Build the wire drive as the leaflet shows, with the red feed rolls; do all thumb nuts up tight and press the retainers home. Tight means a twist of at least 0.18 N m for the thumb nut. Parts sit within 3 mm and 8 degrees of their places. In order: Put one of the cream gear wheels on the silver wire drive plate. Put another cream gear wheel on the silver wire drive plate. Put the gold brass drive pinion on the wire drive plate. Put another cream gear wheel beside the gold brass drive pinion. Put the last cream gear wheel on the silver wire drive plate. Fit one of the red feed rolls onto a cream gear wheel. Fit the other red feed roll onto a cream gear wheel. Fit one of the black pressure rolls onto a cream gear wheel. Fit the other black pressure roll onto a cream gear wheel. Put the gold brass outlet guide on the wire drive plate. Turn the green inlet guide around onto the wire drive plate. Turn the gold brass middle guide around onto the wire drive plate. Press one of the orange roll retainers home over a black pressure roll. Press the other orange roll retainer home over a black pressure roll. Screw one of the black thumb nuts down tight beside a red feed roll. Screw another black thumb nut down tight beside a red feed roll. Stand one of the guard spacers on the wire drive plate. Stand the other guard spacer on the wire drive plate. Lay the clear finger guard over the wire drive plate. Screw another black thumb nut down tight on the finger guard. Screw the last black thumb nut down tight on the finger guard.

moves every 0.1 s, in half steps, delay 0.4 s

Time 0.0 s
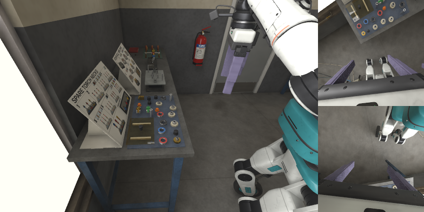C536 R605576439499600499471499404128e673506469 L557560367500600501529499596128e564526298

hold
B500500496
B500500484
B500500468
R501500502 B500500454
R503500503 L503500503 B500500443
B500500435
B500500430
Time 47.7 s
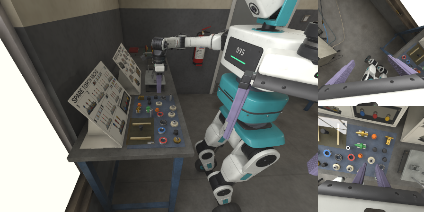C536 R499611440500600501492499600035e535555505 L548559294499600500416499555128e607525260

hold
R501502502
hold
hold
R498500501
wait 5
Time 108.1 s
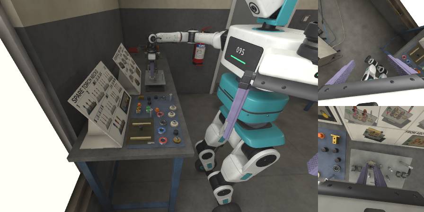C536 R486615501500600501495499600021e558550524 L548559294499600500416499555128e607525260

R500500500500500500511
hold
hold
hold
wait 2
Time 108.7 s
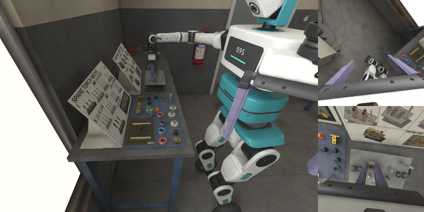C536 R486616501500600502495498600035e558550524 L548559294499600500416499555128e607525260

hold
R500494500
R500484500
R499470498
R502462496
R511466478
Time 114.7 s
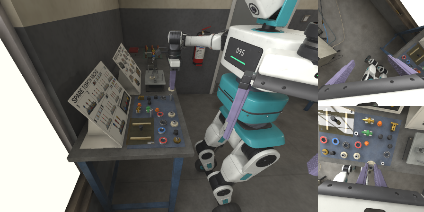C536 R517602437500600501495499600021e537553508 L548559294499600500416499555128e607525260

R457500592
R455500591
R457500592
R462498593501498502500
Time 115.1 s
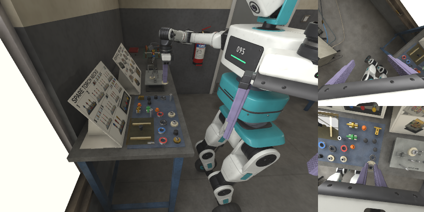C536 R507602458501600501495499600021e549550518 L548559294499600500416499555128e607525259

R478500590501496502500
R495500582501494502500
R506500567501492502500
R512500552500492500500
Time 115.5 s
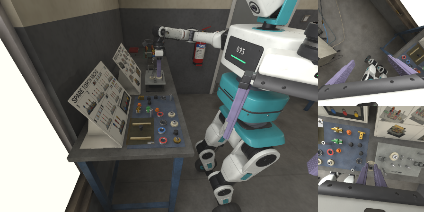C536 R497602478501600501495499600021e556548523 L548559294499600500416499555128e607525259

R512506540502494499500
R507512528502496499500
R503514513
R501514504
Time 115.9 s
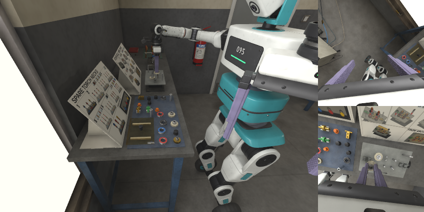C536 R495602495500600501490499600021e563546526 L548559294499600500416499555128e607525259

hold
R500502500
hold
hold
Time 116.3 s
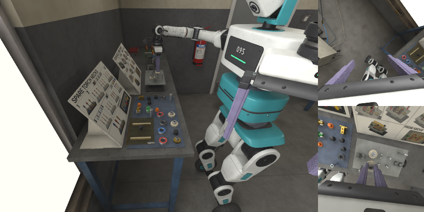C536 R497604502500600501487499599021e566546528 L548559294499600500416499555128e607525259

R499502498
R499506498
R499510498
R497512500
R498516501
R500516500
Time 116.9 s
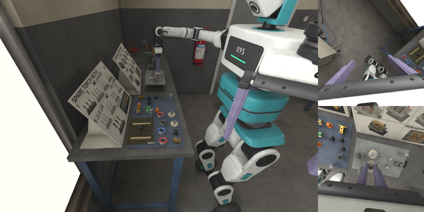C536 R497605502500600501487499599021e567546528 L548559294499600500416499555128e607525259

R500516500
R500518500
R500518500
R500518500
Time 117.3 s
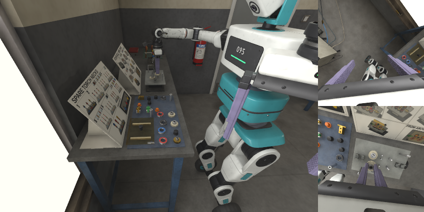C536 R496608502500600501487499599021e566547528 L548559294499600500416499555128e607525259

R499518498
R500516500
R500510500
R500506500
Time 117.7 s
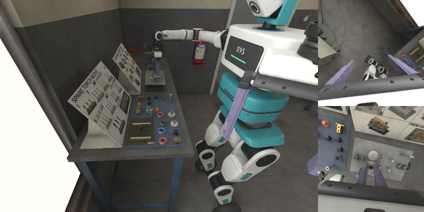C536 R496612502501600501487499599021e567547528 L548559294499600500416499555128e607525259

hold
hold
hold
R498500501500500500515
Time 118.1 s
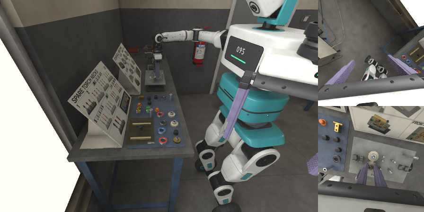C536 R496615502501600501487499599021e567548528 L548559294499600500416499555128e607525259

R498500501500500500510
hold
hold
hold
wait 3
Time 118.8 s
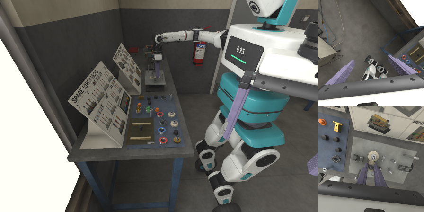C536 R496616502501600501487499599021e567548528 L548559294499600500416499555128e607525259

R502494499
R502486499
R499472498
R499462493
R503464475
R509474454500500500500
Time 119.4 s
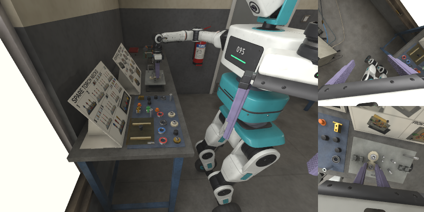C536 R496615502501600501487499599031e567548528 L548559294499600500416499555128e607525259

R512488433
R515500418500502500503
R516508406
R519510400e459510482
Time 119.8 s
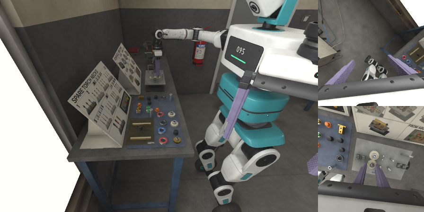C536 R496608499500600501487499599031e566547527 L548559294499600500416499555128e607525259

R517510398499502498500
R516508399499502498503
R516510399500502500496
R517512398500502500495
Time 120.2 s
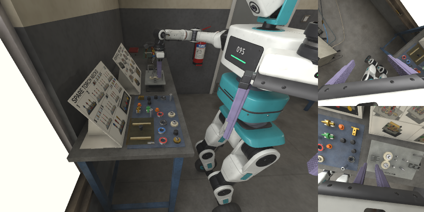C536 R500607482500600502488498599031e561549525 L548559294499600500416499555128e607525259

R519510397
R517508398497502500500
R519508397
R519510394
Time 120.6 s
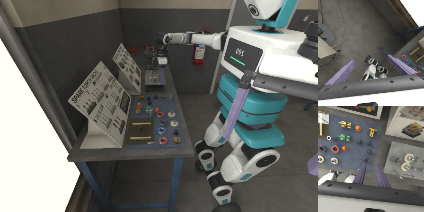C536 R503609460500600502489498599034e550552518 L548559294499600500416499555128e607526260

R518510395500502500500
R517510398
R519510400
R520510401498502501503
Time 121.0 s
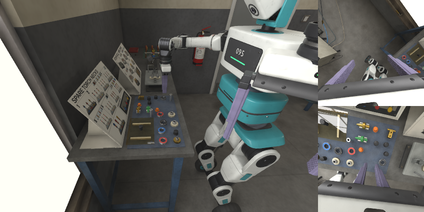C536 R508611438500600501491499600029e536556506 L548559294499600500416499555128e607526260

R518510402
R516508399e472490412
R514508398497502500496e475476409
R516508396497502500495e481486407
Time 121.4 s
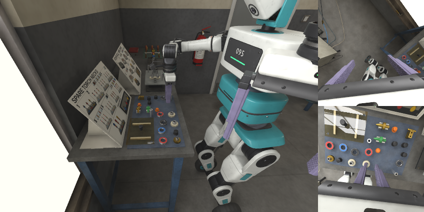C536 R512614415500600502492498600029e525560488 L548559294499600499416500555128e607526260

R517510401
R518510405498502501505
R516510415
R514512426
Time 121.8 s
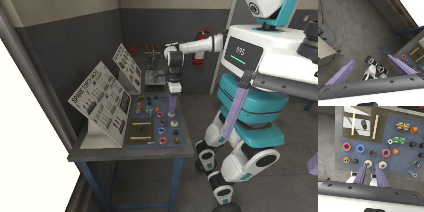C536 R516616393500600502493498600032e518558468 L548559294499600499417500555128e607525260

R507528448
R502546467
R501548486
R500542497
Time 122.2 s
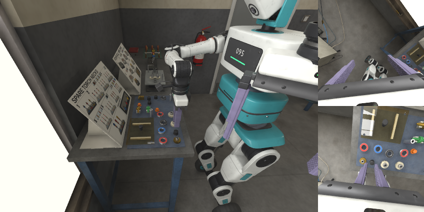C536 R519618373500600502495498600027e518559447 L548559294499600500416499555128e607526260

R498534501
R500528503
R500522500
R500516500
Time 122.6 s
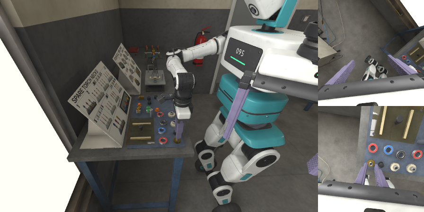C536 R521626365500600502494498600027e519562440 L548559294499600500416499555128e607526260

R500508500
hold
hold
R499500498500500500494
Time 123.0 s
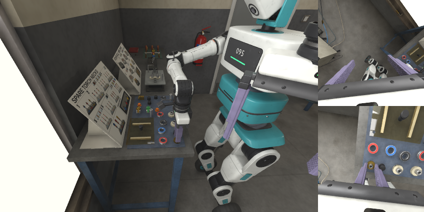C536 R521633365500600501495499600027e520565440 L548559294499600500416499555128e607526260

hold
hold
hold
hold
R500500500500500500494
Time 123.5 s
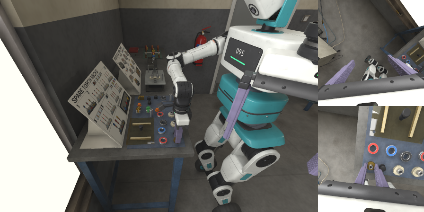C536 R520634365500600501495499600027e520566440 L548559294499600500416499555128e607526260

hold
R500500500500500500494
hold
hold
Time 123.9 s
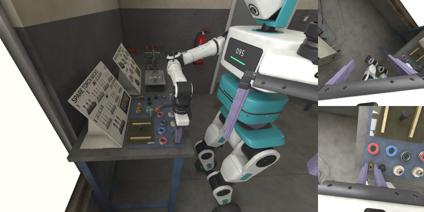C536 R520634365500600501495499600021e520566440 L548559294499600500416499555128e607526260

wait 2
R500494500
R503486500
R501474502
R500464500
R498452501
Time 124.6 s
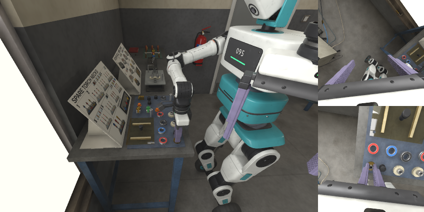C536 R520634365500600501495499600015e520566440 L548559294499600500416499555128e607526260

R495440504
R492432522
R487436544
R484456572
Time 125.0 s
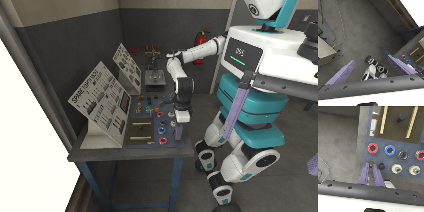C536 R521628365500600501495499600015e520563440 L548559294499600500416499555128e607526260

R484476594
R483488599
R482492598
R480494599
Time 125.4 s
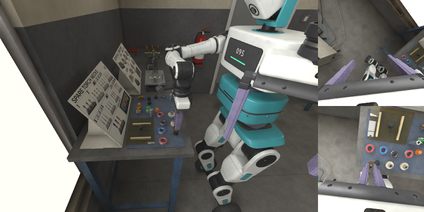C536 R519615370500600501495499600015e517557445 L548559294499600500416499555128e607526260

R478492603
R479490600
R480490596
R479492597
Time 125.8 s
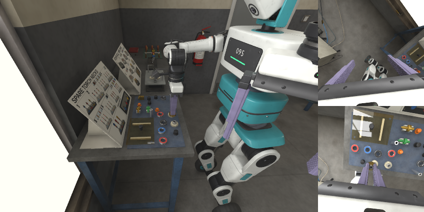C536 R515611390500600500494500600015e517556465 L548559294499600500416499555128e607526260

R476492600
R475492598
R475492598
R476492597
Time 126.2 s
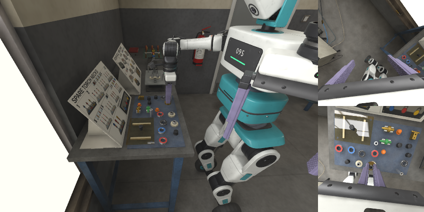C536 R510609412500600501495499600015e523554486 L548559294499600500416499555128e607526260

R478494596
R479492597
R480490599
R480490599
